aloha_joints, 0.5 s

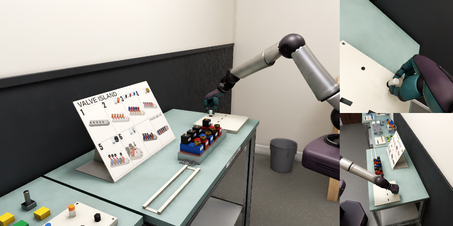R joints -16 41 -18 78 43 33 -47, 693 102 45, 0 0 -100, 92 39 0, 4, tips 15 33 125, 15 61 126, 7 44 68, -10 40 60, -21 40 54. Torso joints 549. Base. Camera -296 1109 472, 77 -56 -29, -60 -80 -3
[-0.280, 0.712, -0.315, 1.356, 0.744, 0.576, -0.827, 0.04, 0.015, 0.033, 0.125, 0.015, 0.061, 0.126, 0.007, 0.044, 0.068, -0.010, 0.040, 0.060, -0.021, 0.040, 0.054, 0.549, 0.000, 0.000, 0.000]

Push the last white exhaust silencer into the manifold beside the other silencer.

[-0.333, 0.637, -0.361, 1.361, 0.684, 0.637, -0.745, 0.00, 0.016, 0.042, 0.122, 0.017, 0.052, 0.123, 0.007, 0.045, 0.064, -0.010, 0.042, 0.057, -0.021, 0.041, 0.052, 0.549, 0.000, 0.000, 0.001]
